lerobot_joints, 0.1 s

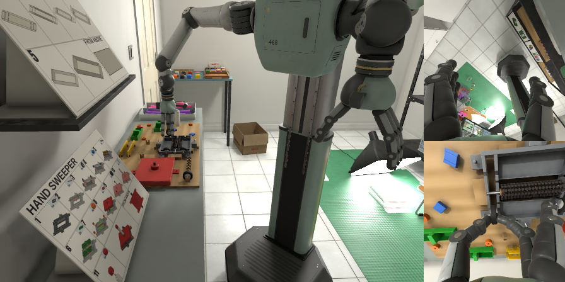R joints 72 100 -116 110 -47 -11 49, 241 -548 891, 0 0 -100, 70 72 0, 7, tips 0 -14 145, 23 87 141, 0 11 146, -23 88 140. L joints -30 133 20 119 -57 23 -125, 455 359 1159, 0 0 -100, 0 -100 0, 126, tips 0 76 145, 23 -74 147, 0 -74 147, -23 -74 147. Torso joints 882. Base. Camera 1032 502 1400, -66 -63 -41, -69 72 0
{"right_j1.pos": 71.5, "right_j2.pos": 99.9, "right_j3.pos": -115.5, "right_j4.pos": 109.8, "right_j5.pos": -47.2, "right_j6.pos": -10.7, "right_j7.pos": 49.1, "right_grip.pos": 6, "right_thumb_x.pos": 0.0, "right_thumb_y.pos": -13.8, "right_thumb_z.pos": 144.6, "right_index_x.pos": 23.0, "right_index_y.pos": 86.8, "right_index_z.pos": 141.4, "right_middle_x.pos": 0.0, "right_middle_y.pos": 11.0, "right_middle_z.pos": 146.3, "right_ring_x.pos": -23.0, "right_ring_y.pos": 88.5, "right_ring_z.pos": 140.4, "left_j1.pos": -30.4, "left_j2.pos": 133.0, "left_j3.pos": 20.4, "left_j4.pos": 118.6, "left_j5.pos": -56.6, "left_j6.pos": 23.2, "left_j7.pos": -125.0, "left_grip.pos": 100, "left_thumb_x.pos": 0.0, "left_thumb_y.pos": 75.7, "left_thumb_z.pos": 144.9, "left_index_x.pos": 23.0, "left_index_y.pos": -74.1, "left_index_z.pos": 146.5, "left_middle_x.pos": 0.0, "left_middle_y.pos": -74.1, "left_middle_z.pos": 146.5, "left_ring_x.pos": -23.0, "left_ring_y.pos": -74.1, "left_ring_z.pos": 146.5, "t1.pos": 882.1, "forward.pos": 0.0, "left.pos": 0.0, "turn_left.pos": 0.0}

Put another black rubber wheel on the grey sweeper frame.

{"right_j1.pos": 71.4, "right_j2.pos": 100.5, "right_j3.pos": -115.9, "right_j4.pos": 109.6, "right_j5.pos": -45.6, "right_j6.pos": -9.9, "right_j7.pos": 48.1, "right_grip.pos": 0, "right_thumb_x.pos": 0.0, "right_thumb_y.pos": -6.3, "right_thumb_z.pos": 141.2, "right_index_x.pos": 23.0, "right_index_y.pos": 87.6, "right_index_z.pos": 140.9, "right_middle_x.pos": 0.0, "right_middle_y.pos": -0.8, "right_middle_z.pos": 141.3, "right_ring_x.pos": -23.0, "right_ring_y.pos": 88.7, "right_ring_z.pos": 140.5, "left_j1.pos": -30.4, "left_j2.pos": 133.0, "left_j3.pos": 20.4, "left_j4.pos": 118.7, "left_j5.pos": -56.6, "left_j6.pos": 23.2, "left_j7.pos": -125.0, "left_grip.pos": 100, "left_thumb_x.pos": 0.0, "left_thumb_y.pos": 75.8, "left_thumb_z.pos": 144.9, "left_index_x.pos": 23.0, "left_index_y.pos": -74.1, "left_index_z.pos": 146.5, "left_middle_x.pos": 0.0, "left_middle_y.pos": -74.1, "left_middle_z.pos": 146.5, "left_ring_x.pos": -23.0, "left_ring_y.pos": -74.1, "left_ring_z.pos": 146.5, "t1.pos": 882.1, "forward.pos": 0.0, "left.pos": -0.2, "turn_left.pos": 0.0}
